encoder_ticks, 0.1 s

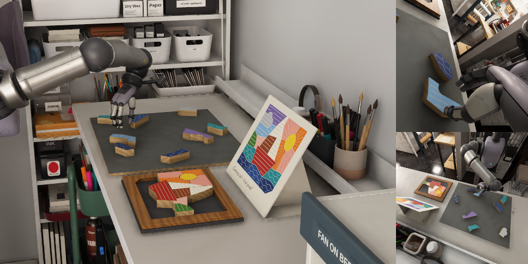R joints 114 7 61 77 -47 -108 -160, 432 -11 74, -1 -1 -100, -77 -63 1, 37, tips 12 15 105, 20 64 105, 5 64 105, -8 34 56. Torso joints 771. Base. Camera 120 -1856 675, 27 91 -32, 96 -28 0
3344,2131,2748,2926,1508,814,229,37,12,15,105,20,64,105,5,64,105,-8,34,56,771,0,0,2048

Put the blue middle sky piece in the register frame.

3342,2123,2751,2925,1501,818,216,37,12,14,105,20,64,105,5,64,106,-8,34,56,771,0,0,2048
